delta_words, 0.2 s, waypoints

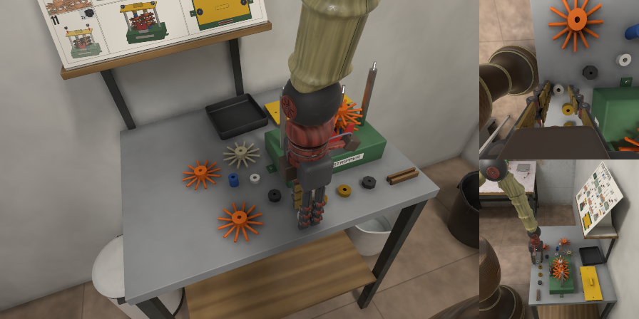R 76 522 358, 0 100 0, -30 0 95, 40. Base. Camera 545, -8 71 70, 99 11 0

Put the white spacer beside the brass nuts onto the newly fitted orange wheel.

R right 0 close 27 B500500500
